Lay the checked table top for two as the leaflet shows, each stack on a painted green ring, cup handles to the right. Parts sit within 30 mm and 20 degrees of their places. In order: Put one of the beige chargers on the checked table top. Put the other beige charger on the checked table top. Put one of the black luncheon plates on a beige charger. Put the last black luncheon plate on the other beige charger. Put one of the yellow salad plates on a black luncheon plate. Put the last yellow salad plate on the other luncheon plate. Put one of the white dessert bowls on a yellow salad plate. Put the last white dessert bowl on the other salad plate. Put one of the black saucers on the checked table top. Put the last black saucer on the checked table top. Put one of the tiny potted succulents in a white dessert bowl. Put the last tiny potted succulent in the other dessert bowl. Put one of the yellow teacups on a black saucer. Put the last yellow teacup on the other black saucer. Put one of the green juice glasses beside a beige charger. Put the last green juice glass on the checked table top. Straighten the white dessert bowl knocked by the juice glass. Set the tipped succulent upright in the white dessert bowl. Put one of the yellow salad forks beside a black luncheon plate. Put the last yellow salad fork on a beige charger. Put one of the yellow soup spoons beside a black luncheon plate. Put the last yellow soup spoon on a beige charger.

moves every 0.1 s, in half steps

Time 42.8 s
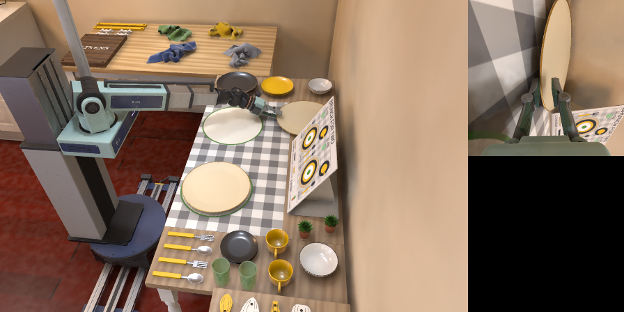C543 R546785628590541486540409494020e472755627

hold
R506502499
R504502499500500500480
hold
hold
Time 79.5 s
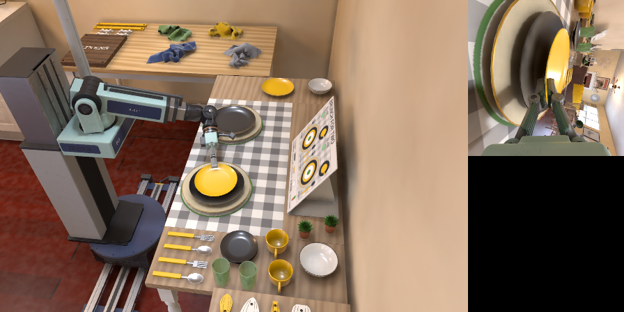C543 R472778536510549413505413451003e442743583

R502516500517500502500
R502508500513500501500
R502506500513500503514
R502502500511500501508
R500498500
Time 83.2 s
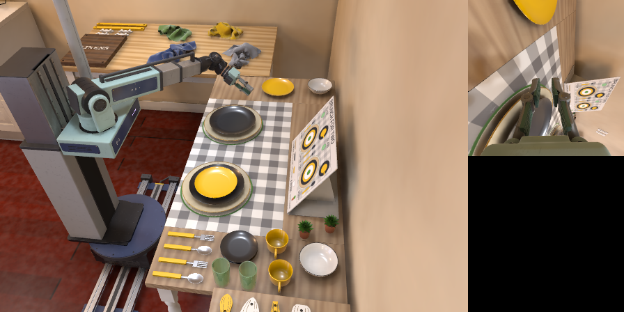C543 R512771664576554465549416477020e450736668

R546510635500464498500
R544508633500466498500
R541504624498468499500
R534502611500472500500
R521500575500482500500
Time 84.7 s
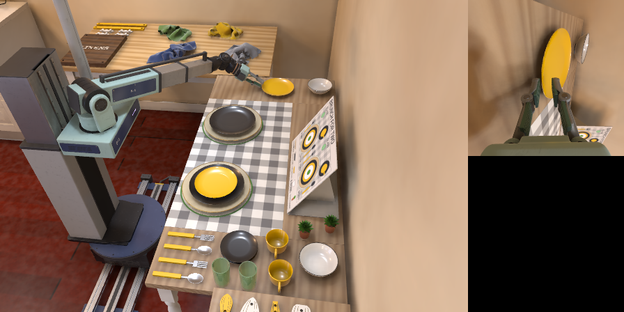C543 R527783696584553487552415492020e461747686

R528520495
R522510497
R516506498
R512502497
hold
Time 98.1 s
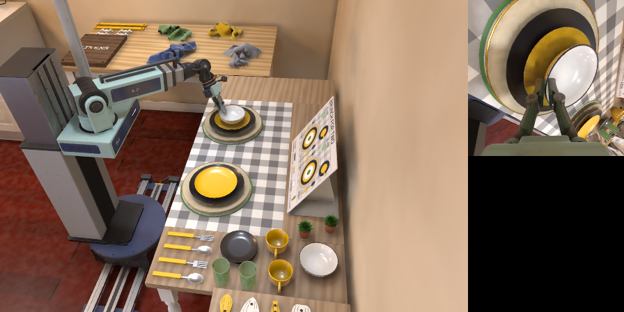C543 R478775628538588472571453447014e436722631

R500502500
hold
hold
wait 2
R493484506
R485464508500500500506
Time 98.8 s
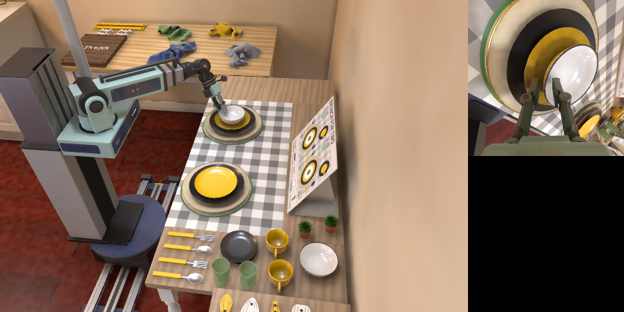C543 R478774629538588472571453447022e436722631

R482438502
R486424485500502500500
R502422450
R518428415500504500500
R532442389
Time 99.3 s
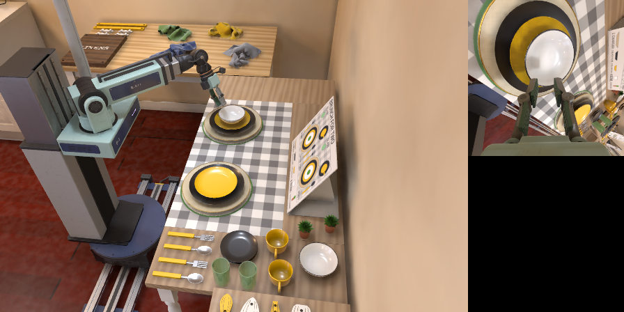C543 R478758620537588472570453446028e434710626

R542456378500504500500
R545468375
R546478373498504499500
R548484372498504499500
R548490370
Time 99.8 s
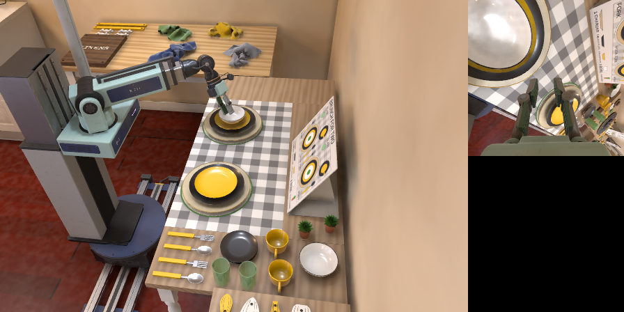C543 R488752593536589471569454444028e442705605

R548494370498504500500
R548498370498504500500
R548502370
R548506370500504498500
R546508371500504498500
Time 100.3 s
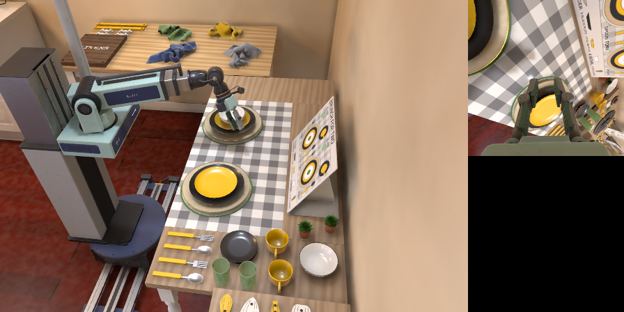C543 R498752566536589470568454443028e452704584

R546508371500504498500
R548508370498504500500
R548508370498504500500
R548508370498504500500
R548508370
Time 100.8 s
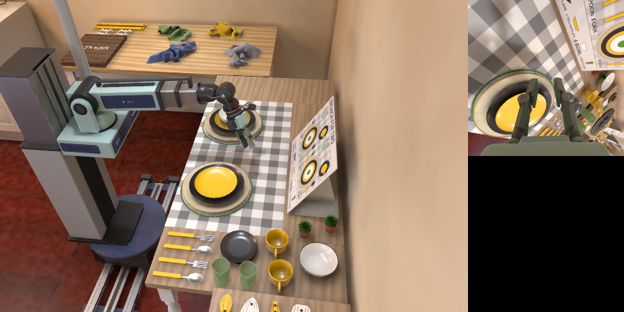C543 R508754538535589469566454441028e463706562

R546506371500504498500
R546506371
R546504371500504500500
R548504370498504500500
R548504370498504500500
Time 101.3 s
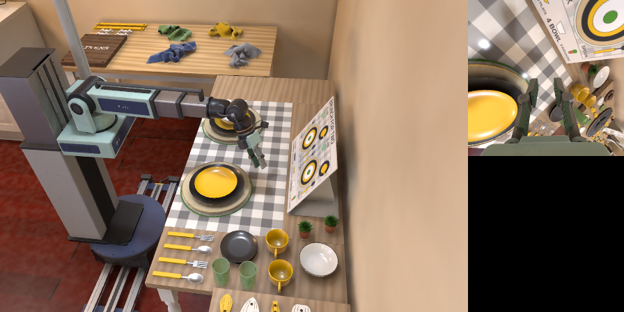C543 R519755510534589468565453439028e474706538

R548504370
R546502371500504500500
R546502371500504500500
R548500370500504500500
R548500370498504499500
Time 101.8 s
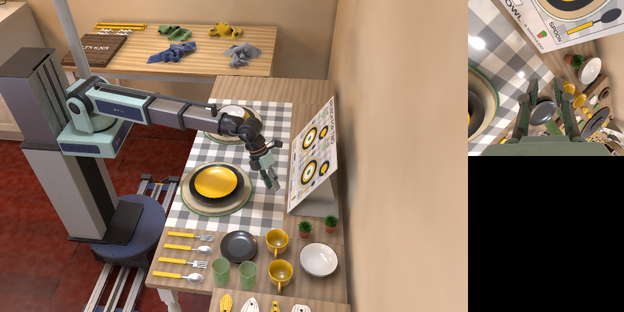C543 R529756483533589468563454438028e486707514

R548500370498504499500
R548502372
R551506374500504500500
R551516374500504500500
R554530379500504500500
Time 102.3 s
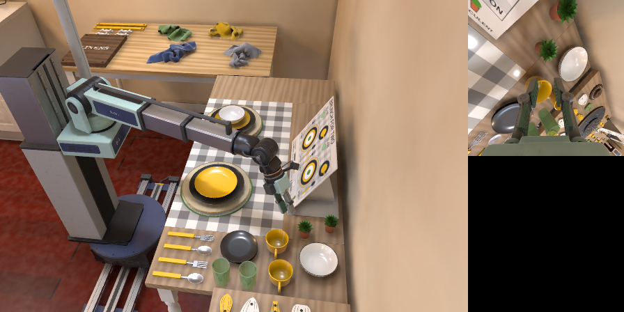C543 R540758456532588466561453436028e499708490

R557546389
R553560406500504500500
R548564428
R532548455
hold
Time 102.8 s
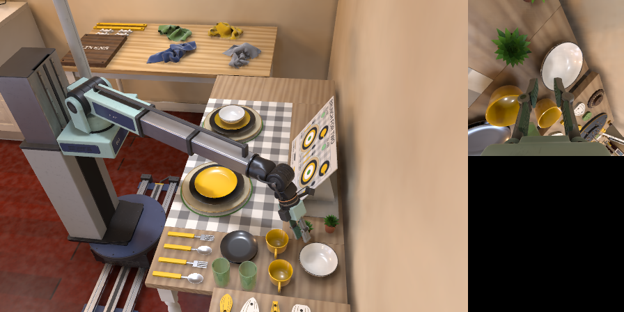C543 R550769439532589466560454435028e511717472

hold
hold
hold
R503524497
R509546494
R514562488
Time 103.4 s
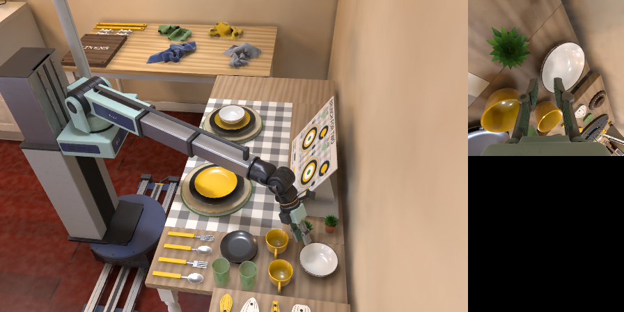C543 R551772438532588466560453435028e512721471

R515560486
R513548486
R509536487
R506522492
hold
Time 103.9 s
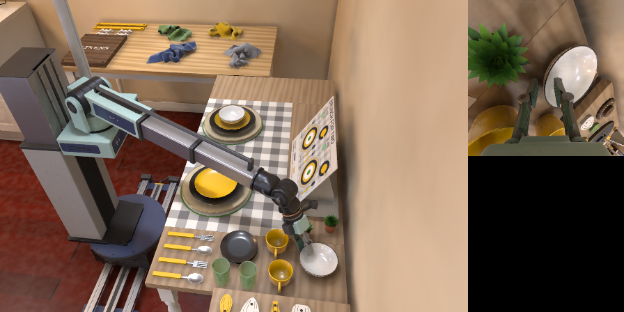C543 R553782436532588466560453435028e514730469

hold
R500500500500500500472
hold
hold
hold
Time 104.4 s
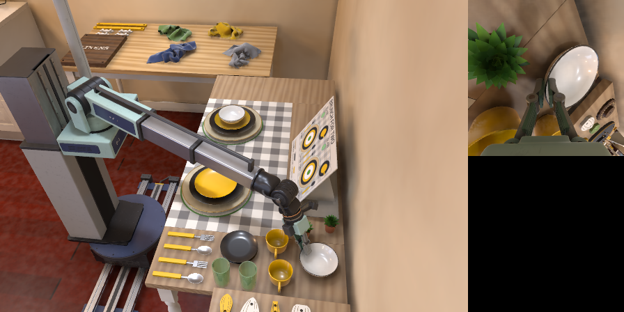C543 R553782436532588466560453435006e514730469

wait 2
R500498500
R500486500
R500470500
R500448500
R500440500
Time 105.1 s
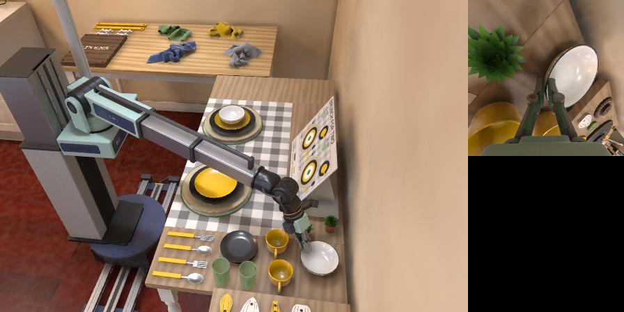C543 R553778435532589466560454435006e515726468

R500452502
hold
hold
R500498500498500499500
hold
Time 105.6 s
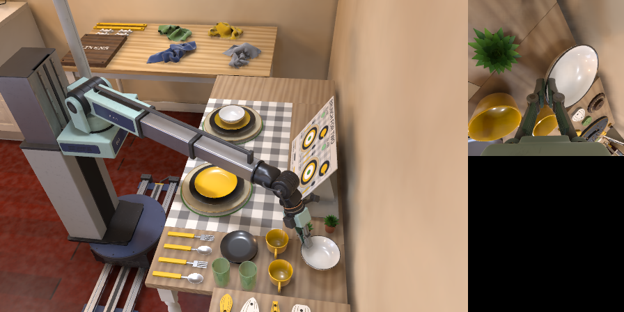C543 R553772436532589466560454435006e514721469

hold
hold
R484474517500508500500
R465448534500514500500
R444426557500522500500
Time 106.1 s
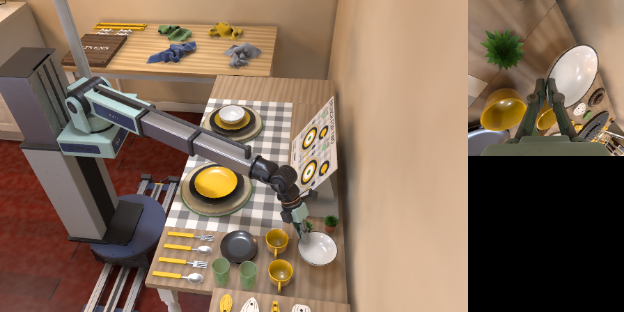C543 R550768439530588464557453432006e513718472

R432424573500526498500
R423436587500526498500
R417452597500526500500
R412470602498526500500
R413486604498526500500
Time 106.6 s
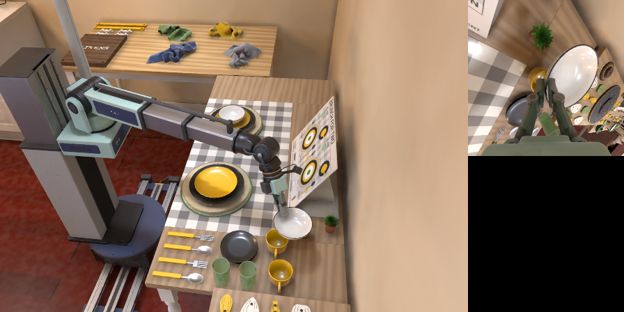C543 R533757458523588459542453423006e500707491

R411496607500524500500
R413500606500524500500
R412504609500522500500
R414506610500522500500
R414506610500520500500
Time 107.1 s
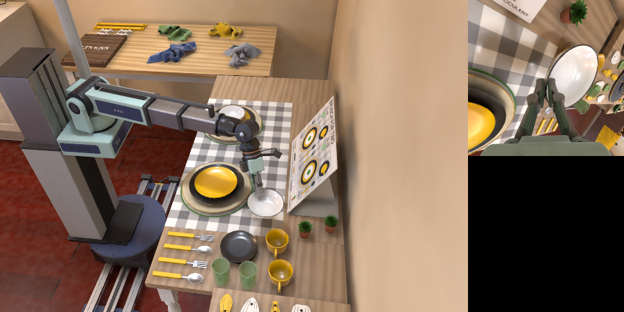C543 R514757481516588455528453417006e484708515

R414504608500520500500
R414504608500520500500
R414504610500520500500
R414504610500522500500
R414508610500522502500
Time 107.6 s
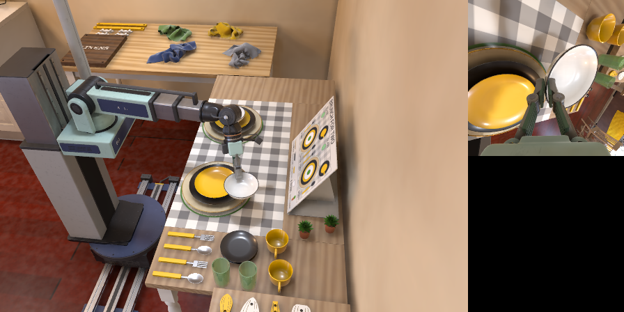C543 R496758505509588453515453413006e468709537

R414516610500522502500
R418526607500522500500
R421540602500522500500
R426554593500522500500
R443560570500518500500
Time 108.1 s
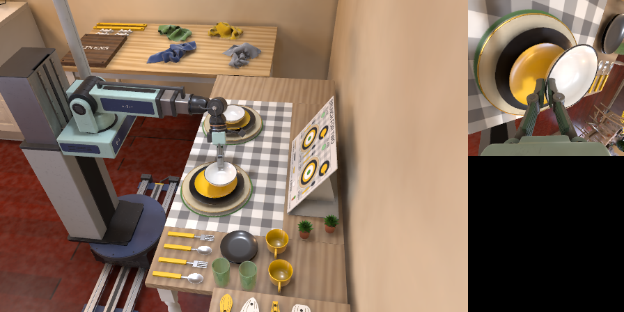C543 R479766526501588453501453412006e454714556

R464560546500514500500
R483550523
R494538510502504501516
R499522502
hold
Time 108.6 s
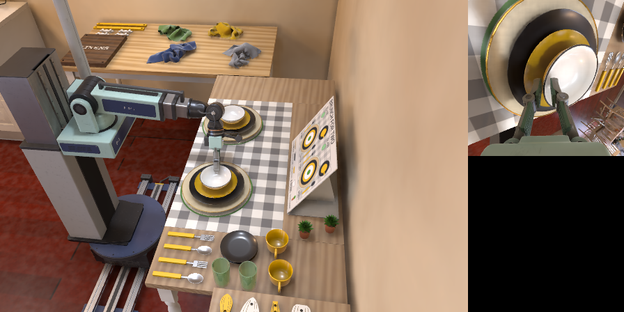C543 R475775531498588453497453412022e452722561

hold
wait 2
R500484508
R502464516
R508440515496504501497
R516424498492508502500
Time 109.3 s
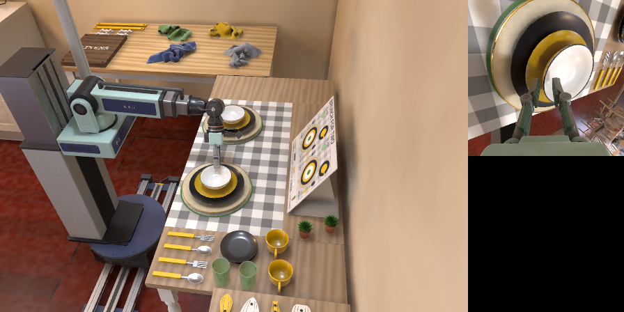C543 R476770532498588453496453412022e452719563

R531424461488512503500
R543434425486514503500
R550458395484514504500
R550480380484514504500
R546502373484516502500
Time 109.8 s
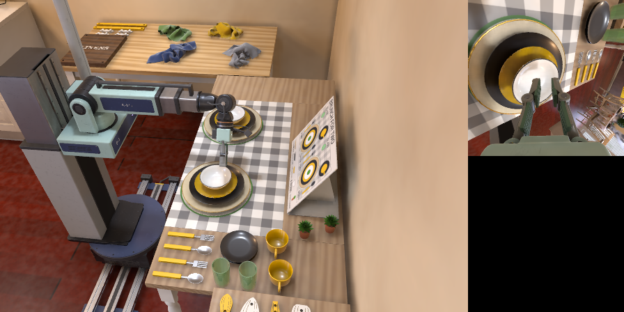C543 R484758517491583446489445417019e465711553

R544516371482516502500
R544526373482516502500
R547530375483514504500
R547532375484514504500
R549530374484514504500
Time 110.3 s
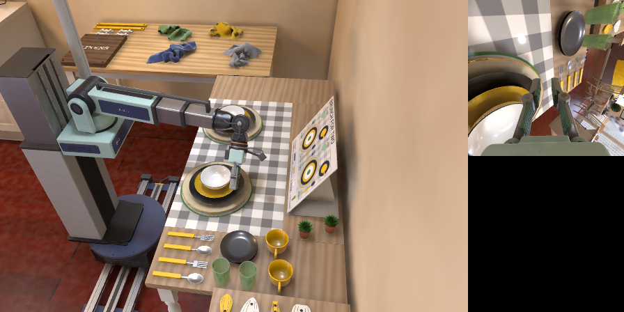C543 R494763490482576438482435426019e480719534

R549530376484514502500
R550528378484514502500
R546526387484514502500
R540526403486512503500
R527518435
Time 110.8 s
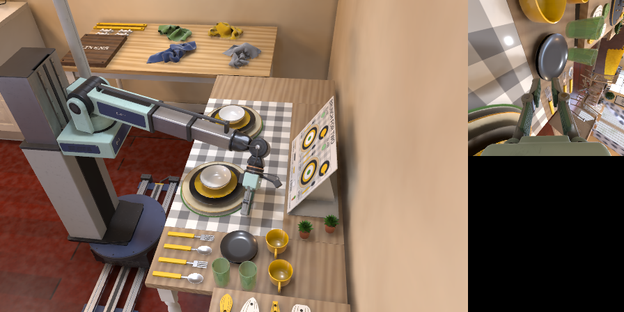C543 R504769465474568432476427436019e496728514

hold
R503502489
hold
hold
hold
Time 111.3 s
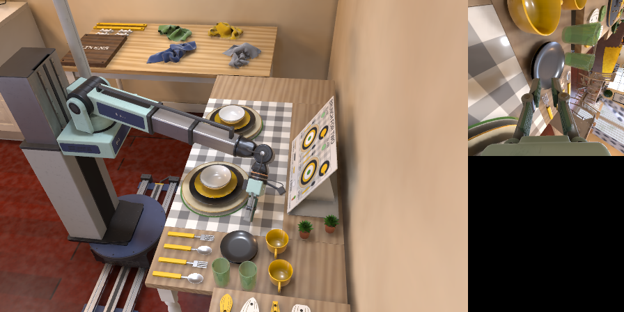C543 R506770461473567431475426437019e499729510

R496530499
R489560497
R486568487
R484554479
R488532478
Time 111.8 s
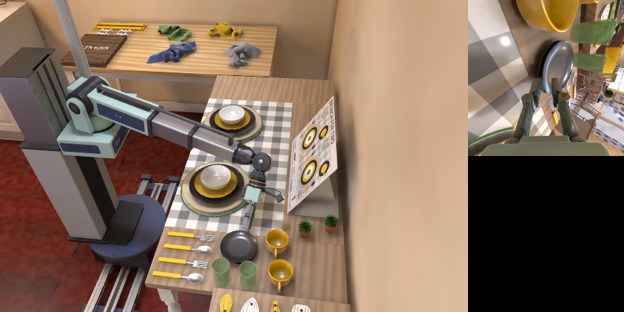C543 R504779459473567431476426438019e497738509

R491516482
R494506485
R495502489
R498500492
R499500494
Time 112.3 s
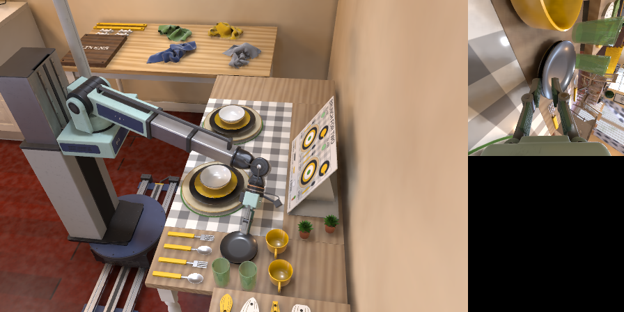C543 R503781456473567431476426437019e496739506

hold
R500502498500500500481
hold
hold
hold
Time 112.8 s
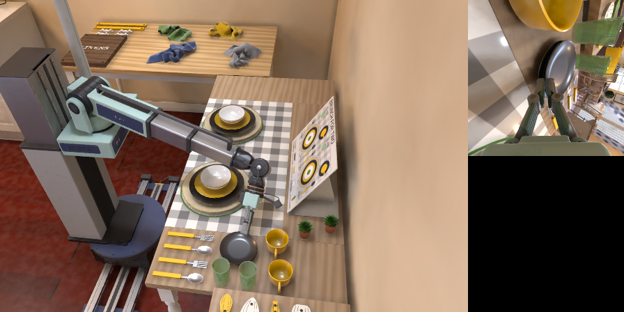C543 R503781456473567431476426437003e496739506

hold
hold
R500498502498500500500
R501492506
R505488511494500501500
R507488519491500504500
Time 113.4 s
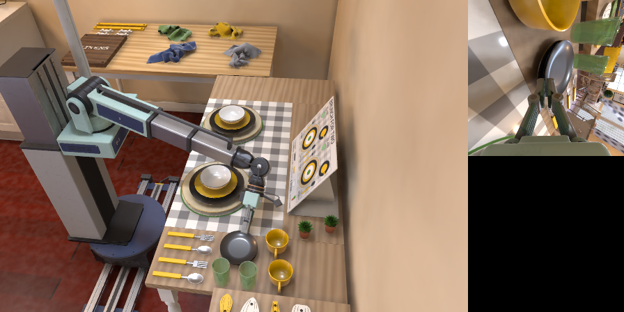C543 R503780457473566430476425439003e496739507

R510490522485500506500
R511494526483500506500
R510496524485500506500
R507500519489500505500
R505502511
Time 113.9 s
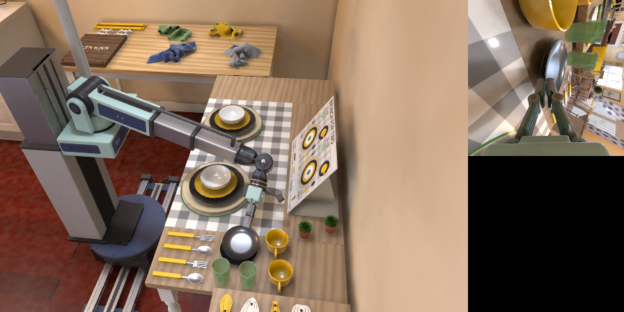C543 R505779461470557424479418447003e499742514

R501504506
R500504502498500500514
R500504500
hold
hold
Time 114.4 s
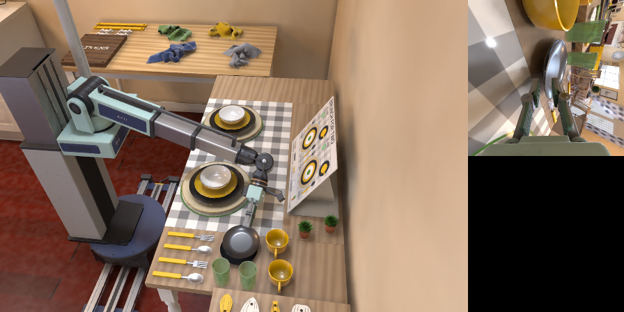C543 R505780462470556423479417448020e499744515

R500502498
R499504494
R496506491
R495508487
R495506489
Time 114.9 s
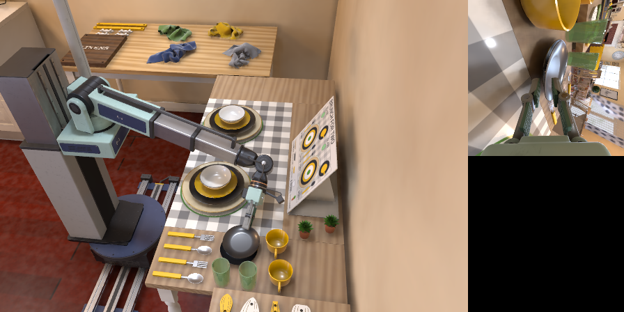C543 R504781461470556423479417448020e499744514

R498504492
R499502496
hold
R500500498500500500480
hold
hold
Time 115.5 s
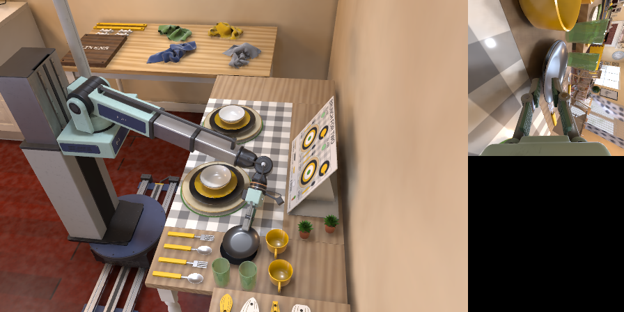C543 R504781460470556423479417448020e499745513

hold
hold
hold
R500494502498500500500
R501480506495500503500
R502462510487500505500
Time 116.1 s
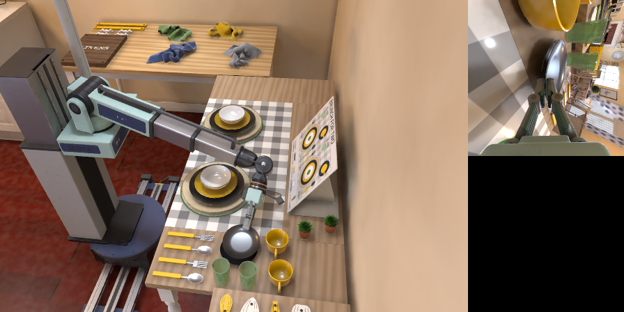C543 R504780460469555422480417449003e499744514

R505446513481500507500
R505448511481500507500
hold
hold
R500496500
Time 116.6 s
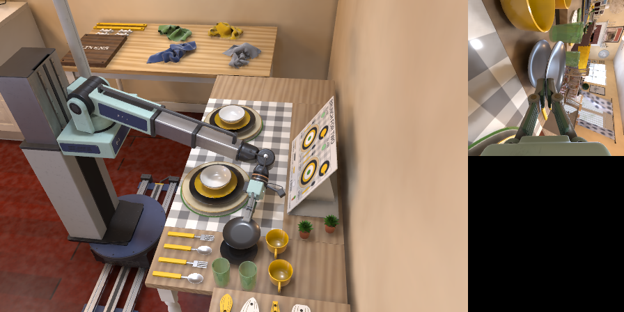C543 R505772462468546417483411457003e500742518

hold
hold
R504496532
R510492565498498500500
R520490602498494500500
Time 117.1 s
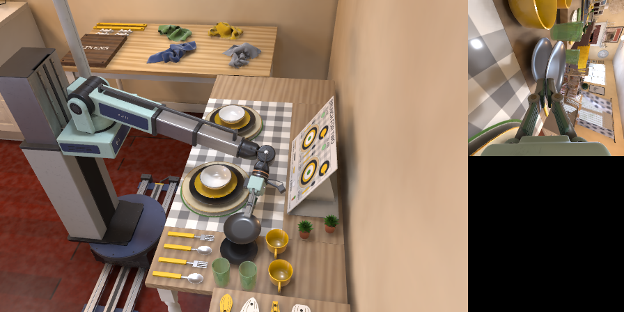C543 R506771468468546417483411458003e501741522

R523490618
R528494627500494500500
R531498630500494500500
R531500632500492502500
R533500632500492502500
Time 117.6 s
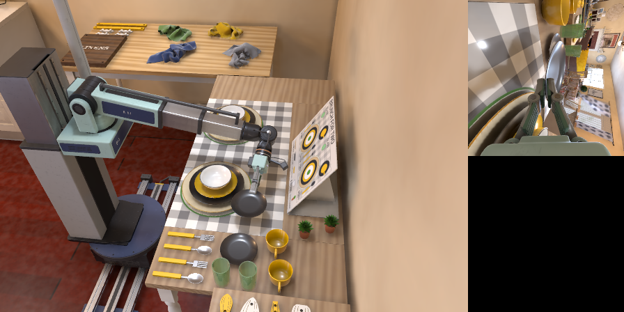C543 R512770496472545415486411457003e503740546

R533500630500492500500
R533500630500494500500
R533500630500494500500
R533498630500494500500
R533496630500494500500
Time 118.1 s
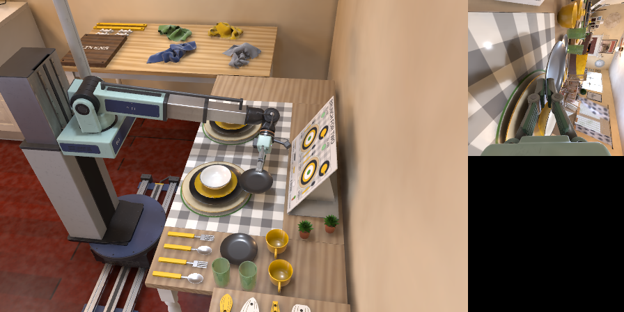C543 R519770524477546414488411456003e507740571

R533494630500492500500
R533492632500492500500
R533490632500492500500
R533490630498494500500
R533490630498494500500
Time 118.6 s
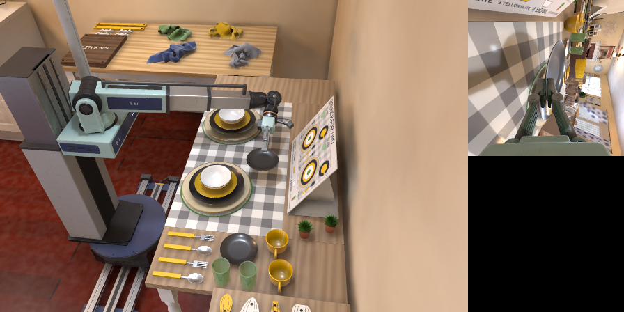C543 R526769552481545413491411456003e511739596

R533494630500494500500
R533498630500494500500
R533508630500492500500
R533518630
R532530626500492500500
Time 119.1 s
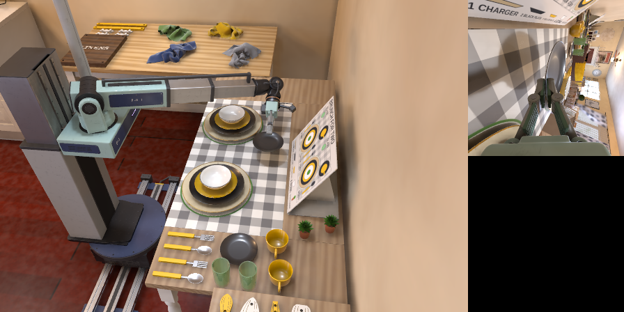C543 R532770580486545412493411455003e516740621

R530544618500494500500
R525560601500494500500
R520572578500494500500
R512566547504496499500
R505550521506498500500
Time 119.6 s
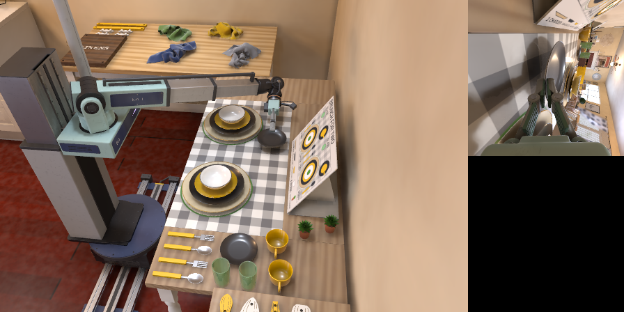C543 R537783597490546412494411454003e520751639

R501530506508500500500
R500518500508500500514
R500506500506500499508
hold
R500498500
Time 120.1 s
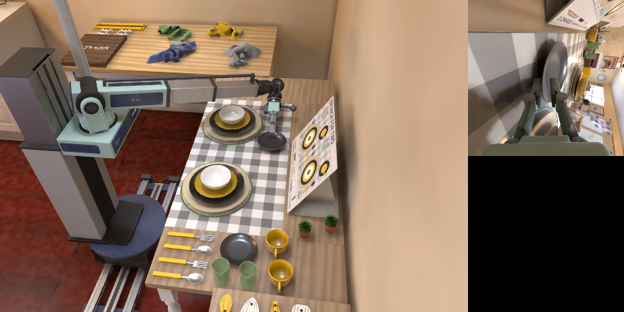C543 R537786598490550414494413450014e520752638

hold
hold
R500500500
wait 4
R502492516
R502482534500500500506
R501462545
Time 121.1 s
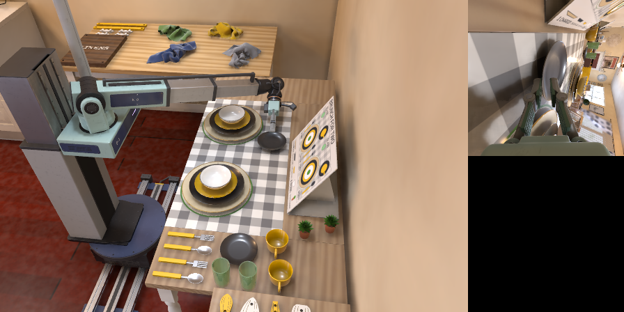C543 R537784600490550414494413450014e520751640

R495442538502502500500
R484422500502504500500
R472412455502506500500
R466418414500508500500
R462432392500508500500
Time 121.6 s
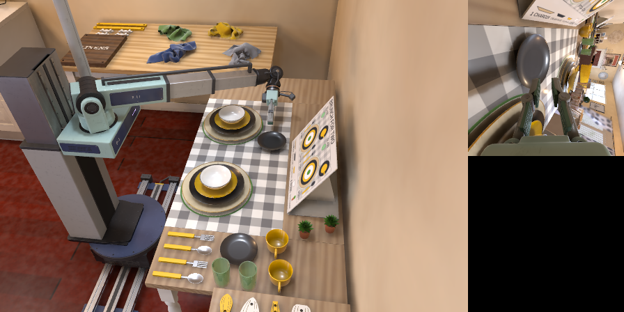C543 R533769598487551415492414450020e517737638

R465452379502506500500
R467470370502506500500
R468488366502506500500
R472502365500506500500
R474512364500506500500
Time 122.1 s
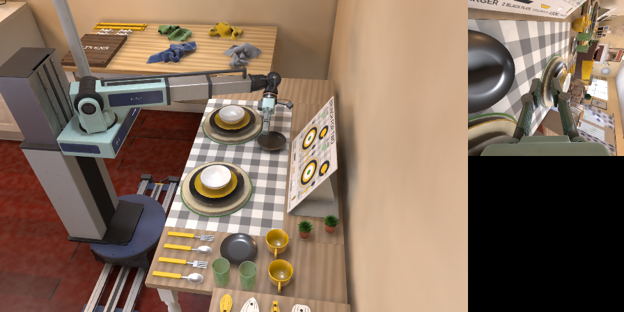C543 R527763570483552416490415449020e512731612

R474518364500506500500
R475522366502506500500
R475522366502506500500
R473520367502506500500
R470516365502506500500
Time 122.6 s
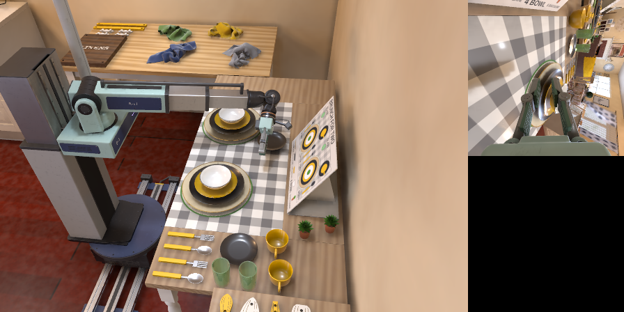C543 R521767541479553418487415448020e508734586

R468512366502506500500
R468508366500506500500
R466506366500508500500
R466504364
R466502364502506500500
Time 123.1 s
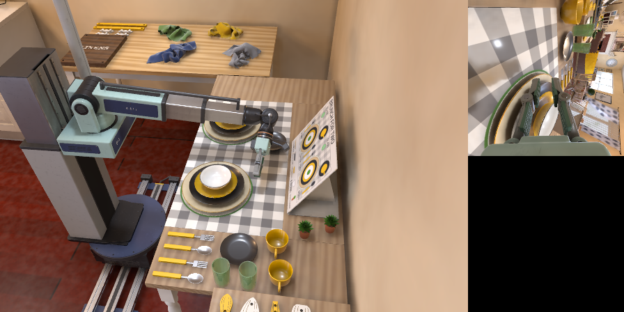C543 R515769512475554420484416448020e504735560

R466502364502506500500
R468504366501506498500
R470506365502506500500
R472508365502506500500
R475510366502506500500
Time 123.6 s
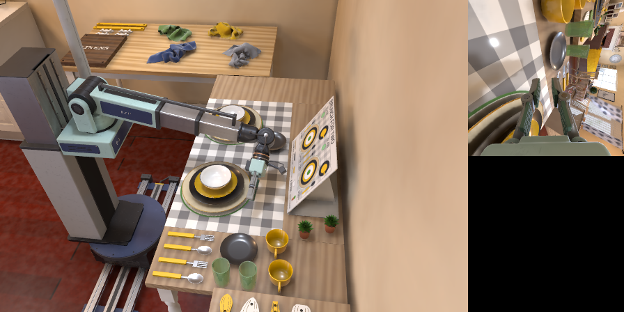C543 R508770483472556422482417447020e500735534

R477514374500506500500
R483516391500506500500
R490512426
hold
hold
